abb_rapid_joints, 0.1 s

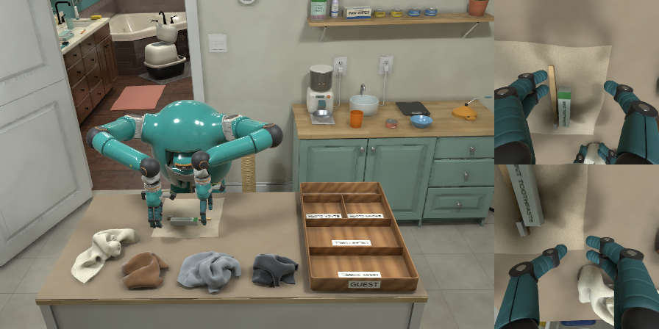R joints 135 40 -95 75 111 -82 59, 574 -18 866, 0 0 -100, 100 3 0, 26, tips 0 -22 145, 12 21 147, -12 21 147. L joints 129 67 -89 102 -75 84 64, 521 157 866, 0 0 -100, 100 3 0, 80, tips 0 49 146, 12 -49 147, -12 -49 147. Torso joints 336. Base. Camera 1940 464 1878, -87 -9 -48, -8 100 -3
T_ROB_R: MoveAbsJ [134.8,40.1,-94.6,75.5,110.5,-81.9,59.0], vmax, fine, tool0;
T_ROB_R: g_MoveTo 26.3;
T_ROB_R: Set_thumb [0.0,-22.2,145.3];
T_ROB_R: Set_index [11.5,21.0,146.8];
T_ROB_R: Set_middle [-11.5,21.3,146.7];
T_ROB_L: MoveAbsJ [128.8,66.7,-88.6,102.4,-75.1,83.8,64.0], vmax, fine, tool0;
T_ROB_L: g_MoveTo 80.2;
T_ROB_L: Set_thumb [0.0,48.6,145.9];
T_ROB_L: Set_index [11.5,-48.6,147.1];
T_ROB_L: Set_middle [-11.5,-48.9,147.2];
Set_torso [335.5];
Set_base [0.0,0.0,0.0];

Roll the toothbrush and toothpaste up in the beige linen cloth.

T_ROB_R: g_MoveTo 26.1;
T_ROB_R: Set_index [11.5,20.9,146.8];
T_ROB_R: Set_middle [-11.5,21.2,146.7];
T_ROB_L: g_MoveTo 126.1;
T_ROB_L: Set_thumb [0.0,74.2,145.8];
T_ROB_L: Set_index [11.5,-69.6,147.3];
T_ROB_L: Set_middle [-11.5,-69.8,147.3];
